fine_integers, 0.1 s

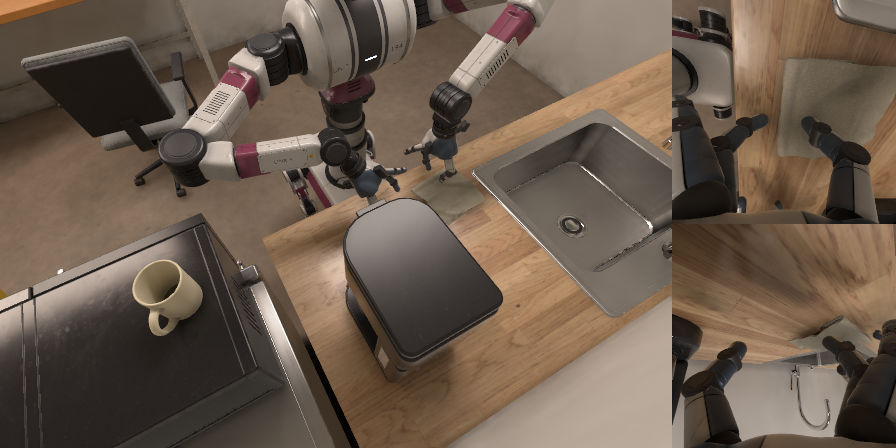R 491 -106 975, 44 48 -76, -74 67 0, 89, tips 0 -54 145, 23 102 129, 0 53 146, -23 100 131. L 443 72 946, 7 1 -100, 99 8 7, 37, tips 0 29 145, 23 -100 131, 0 -26 146, -23 -102 129. Camera 886 -437 1723, -47 20 -86, 46 88 -5
49110,-10646,97464,-10034,22608,3623,8915,0,-5403,14486,2303,10214,12904,0,5282,14633,-2303,10012,13140,44349,7169,94644,20966,22777,826,3748,0,2931,14474,2303,-10042,13112,0,-2587,14620,-2303,-10195,12933

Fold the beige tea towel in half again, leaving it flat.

49111,-10658,97463,-10030,22604,3625,8952,0,-5440,14481,2303,10148,12977,0,5315,14631,-2303,10395,12768,44346,7170,92844,20956,22793,818,2674,0,2732,14474,2303,-10241,12912,0,-2387,14620,-2303,-10295,12933
